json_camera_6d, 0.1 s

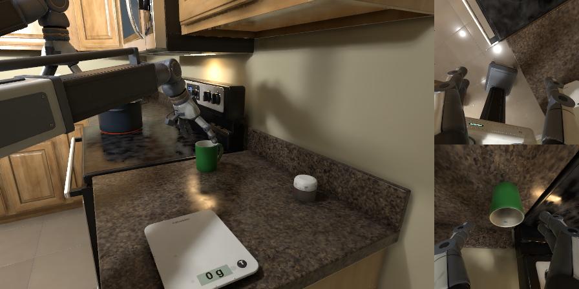R -58 -30 868, 34 71 61, -73 -21 65, 111, tips 0 -65 146, 12 63 146, -12 63 146. L -420 -132 719, 0 95 31, 100 3 -9, 126, tips 0 75 145, 12 -74 147, -12 -74 147. Camera 371, 0 -95 -31
{"right": {"position": [-0.058, -0.030, 0.868], "rotation": [-0.596, 0.668, -0.445, -0.726, -0.211, 0.655], "gripper": 0.111, "thumb": [0.000, -0.065, 0.146], "index": [0.012, 0.063, 0.146], "middle": [-0.012, 0.063, 0.146]}, "left": {"position": [-0.420, -0.132, 0.719], "rotation": [0.097, -0.307, 0.947, 0.995, 0.032, -0.092], "gripper": 0.126, "thumb": [0.000, 0.075, 0.145], "index": [0.012, -0.074, 0.147], "middle": [-0.012, -0.074, 0.147]}}

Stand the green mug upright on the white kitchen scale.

{"right": {"position": [-0.058, -0.031, 0.867], "rotation": [-0.596, 0.668, -0.445, -0.726, -0.211, 0.655], "gripper": 0.111, "thumb": [0.000, -0.065, 0.145], "index": [0.012, 0.063, 0.146], "middle": [-0.012, 0.063, 0.146]}, "left": {"position": [-0.421, -0.133, 0.717], "rotation": [0.097, -0.307, 0.947, 0.995, 0.032, -0.092], "gripper": 0.126, "thumb": [0.000, 0.075, 0.145], "index": [0.012, -0.074, 0.147], "middle": [-0.012, -0.074, 0.147]}}
